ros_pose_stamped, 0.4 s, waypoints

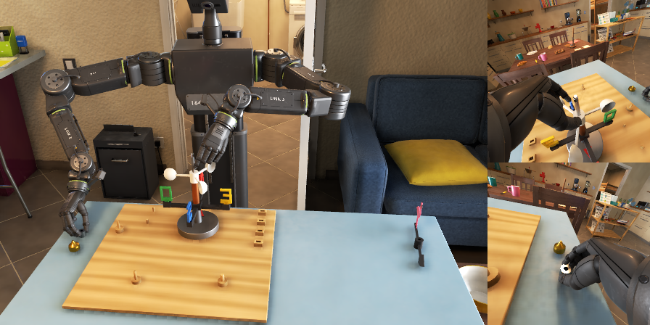R 514 -387 16, 37 34 -87, 82 -56 13, 14, tips 13 26 104, 19 53 105, 5 53 105, -8 36 47, -18 35 43. L 513 -37 229, -2 -50 -87, -99 12 -4, 21, tips 12 -16 105, 12 -62 105, 5 -37 62, -8 -34 56, -18 -33 50. Base. Camera 1603 70 797, -88 1 -47, 3 100 -2
right_pose: {position: {x: 0.5142, y: -0.3867, z: 0.0155}, orientation: {x: -0.848, y: -0.464, z: -0.250, w: 0.061}}
right_gripper: {position: 0.0142}
right_thumb: {thumb_x: 0.0127, thumb_y: 0.0261, thumb_z: 0.1042}
right_index: {index_x: 0.0195, index_y: 0.0532, index_z: 0.1050}
right_middle: {middle_x: 0.0051, middle_y: 0.0526, middle_z: 0.1053}
right_ring: {ring_x: -0.0083, ring_y: 0.0362, ring_z: 0.0472}
right_little: {little_x: -0.0184, little_y: 0.0351, little_z: 0.0431}
left_pose: {position: {x: 0.5127, y: -0.0372, z: 0.2295}, orientation: {x: 0.635, y: -0.727, z: 0.187, w: 0.180}}
left_gripper: {position: 0.0210}
left_thumb: {thumb_x: 0.0121, thumb_y: -0.0160, thumb_z: 0.1047}
left_index: {index_x: 0.0124, index_y: -0.0624, index_z: 0.1052}
left_middle: {middle_x: 0.0055, middle_y: -0.0367, middle_z: 0.0620}
left_ring: {ring_x: -0.0081, ring_y: -0.0335, ring_z: 0.0558}
left_little: {little_x: -0.0176, little_y: -0.0333, little_z: 0.0495}
base: {forward: 0.0000, left: 0.0000, turn_left: 0.000}

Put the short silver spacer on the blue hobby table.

right_pose: {position: {x: 0.5142, y: -0.3872, z: 0.0181}, orientation: {x: -0.848, y: -0.464, z: -0.250, w: 0.061}}
right_gripper: {position: 0.0203}
right_thumb: {thumb_x: 0.0128, thumb_y: 0.0236, thumb_z: 0.1045}
right_index: {index_x: 0.0196, index_y: 0.0573, index_z: 0.1051}
right_middle: {middle_x: 0.0051, middle_y: 0.0568, middle_z: 0.1055}
right_ring: {ring_x: -0.0084, ring_y: 0.0356, ring_z: 0.0475}
right_little: {little_x: -0.0181, little_y: 0.0351, little_z: 0.0432}
left_pose: {position: {x: 0.5114, y: -0.0467, z: 0.1995}, orientation: {x: 0.635, y: -0.728, z: 0.188, w: 0.178}}
left_gripper: {position: 0.0106}
left_thumb: {thumb_x: 0.0122, thumb_y: -0.0214, thumb_z: 0.1047}
left_index: {index_x: 0.0124, index_y: -0.0560, index_z: 0.1052}
left_middle: {middle_x: 0.0055, middle_y: -0.0368, middle_z: 0.0621}
left_ring: {ring_x: -0.0082, ring_y: -0.0335, ring_z: 0.0557}
left_little: {little_x: -0.0174, little_y: -0.0333, little_z: 0.0496}
